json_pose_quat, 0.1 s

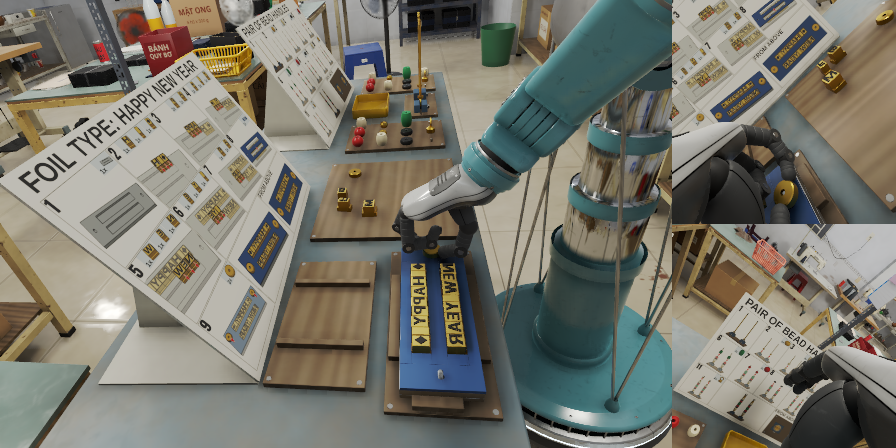R 464 -89 320, 0 0 -100, 100 0 0, 96, tips 15 -12 123, 21 106 124, 4 106 125. L 261 387 15, 0 0 -100, -97 -26 0, 4, tips 7 -33 106, 29 -60 108, 6 -44 72. Base. Camera 170 822 379, 38 -73 -56, -92 -38 -13
{"right": {"position": [0.464, -0.089, 0.320], "rotation": [0.000, -0.707, -0.707, 0.000], "gripper": 0.096, "thumb": [0.015, -0.012, 0.123], "index": [0.021, 0.106, 0.124], "middle": [0.004, 0.106, 0.125]}, "left": {"position": [0.261, 0.387, 0.015], "rotation": [0.000, -0.793, 0.609, -0.001], "gripper": 0.004, "thumb": [0.007, -0.033, 0.106], "index": [0.029, -0.060, 0.108], "middle": [0.006, -0.044, 0.072]}, "base": [0.000, 0.000, 0.000]}

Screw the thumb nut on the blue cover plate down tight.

{"left": {"position": [0.262, 0.388, 0.014], "gripper": 0.007, "thumb": [0.003, -0.031, 0.106], "index": [0.032, -0.064, 0.108]}}
